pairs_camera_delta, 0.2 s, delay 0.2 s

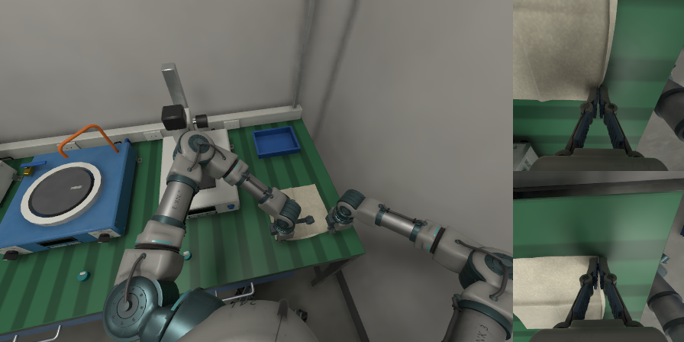R 292 225 845, 1 58 81, 19 80 -57, 2. L 92 254 826, 0 59 81, 19 79 -58, 2. Base. Camera 1636, 0 -58 -81

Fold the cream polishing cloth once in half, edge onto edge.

R: position x=-3 y=-35 z=-20 rotation rx=+0.4 ry=-0.1 rz=+0.1 grip=-2 | L: position x=-3 y=-36 z=-23 rotation rx=+1.0 ry=+0.0 rz=+0.0 grip=-2 | base forward=+0 left=+0 turn_left=+0.0
